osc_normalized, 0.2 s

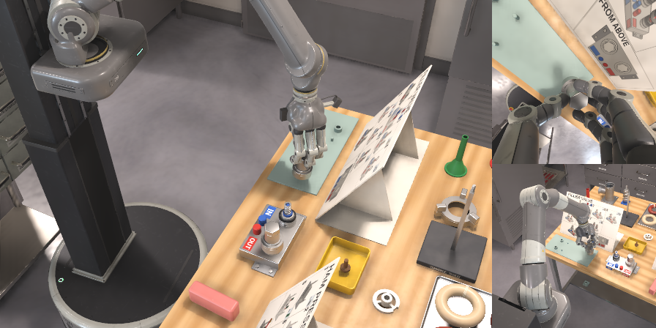R 647 53 107, 4 -11 -99, 63 -77 11, 32, tips 0 -21 174, 30 8 174, 0 34 180, -30 8 174. Camera 958 -1055 1206, -28 65 -70, 93 36 -4

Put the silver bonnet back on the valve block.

[0.010, -0.087, 0.135, 0.007, 0.077, 0.629, 0.78, 0.000, -0.006, 0.007, 0.000, 0.000, 0.000, 0.000, 0.000, 0.000, 0.000, 0.000, 0.000]
